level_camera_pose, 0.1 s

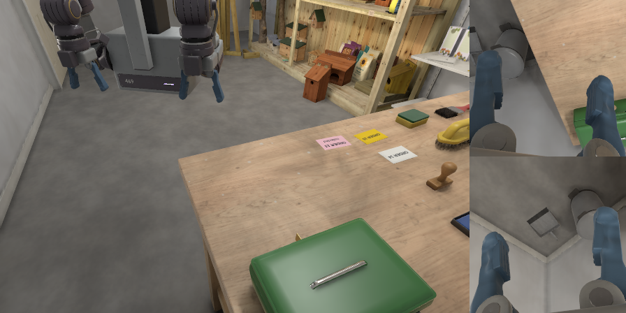R -390 269 662, 0 100 0, 98 0 -19, 72. L -77 250 552, 0 100 0, 98 0 -20, 72. Base. Camera 491, 0 61 79, 100 0 0
R402567415500600500598500481072 L481562388500600500598500480072 B500500500

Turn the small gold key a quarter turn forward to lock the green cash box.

B496510470
